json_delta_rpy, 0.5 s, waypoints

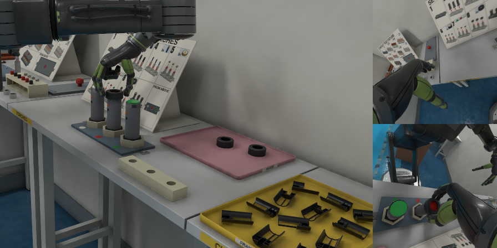R 418 -192 131, 0 1 -100, -62 79 0, 48, tips 15 16 124, 24 79 125, 7 79 125, -10 40 66, -21 39 59. L 391 216 181, 0 -1 -100, -100 0 0, 96, tips 15 12 123, 21 -106 124, 4 -106 125, -13 -107 122, -28 -104 102. Base. Camera -523 -882 422, 85 42 -31, 46 -88 7

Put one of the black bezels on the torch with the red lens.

{"right": {"position": {"x": -0.8, "y": -1.3, "z": -1.8}, "rotation": {"roll": -0.4, "pitch": 0.0, "yaw": -30.4}, "grip": 0.30, "thumb": {"thumb_x": 0.7, "thumb_y": 7.7, "thumb_z": -0.9}, "index": {"index_x": -0.1, "index_y": -6.1, "index_z": -0.4}, "middle": {"middle_x": 0.0, "middle_y": -6.2, "middle_z": 0.0}, "ring": {"ring_x": 0.0, "ring_y": 0.2, "ring_z": -0.2}, "little": {"little_x": -0.1, "little_y": 0.0, "little_z": -0.5}}, "left": {"position": {"x": -0.7, "y": -0.2, "z": 0.3}, "rotation": {"roll": -0.1, "pitch": 0.0, "yaw": 0.0}}}
